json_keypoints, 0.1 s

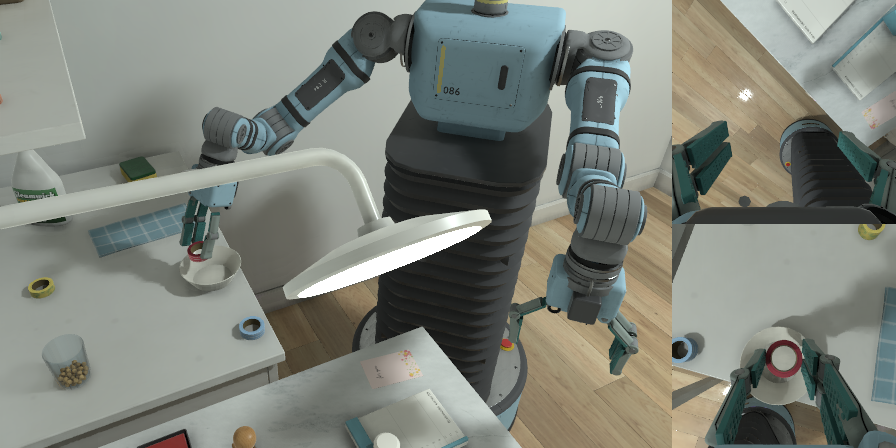R 439 -437 839, 31 -19 -93, -49 -87 1, 44. L 552 212 901, 0 0 -100, 0 -100 0, 120. Camera 1160 95 1507, -76 -27 -59, -33 94 0
{"right": {"points": [401.6, -414.8, 951.0, 454.3, -409.4, 838.7, 422.9, -464.7, 839.3]}, "left": {"points": [552.8, 211.9, 1021.5, 552.5, 142.0, 901.4, 552.5, 282.0, 901.5]}}

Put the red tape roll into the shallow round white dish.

{"right": {"points": [397.8, -403.6, 944.7, 446.5, -399.3, 831.9, 421.1, -446.6, 831.8]}, "left": {"points": [552.7, 211.8, 1021.4, 552.7, 141.8, 901.4, 552.6, 281.8, 901.5]}}
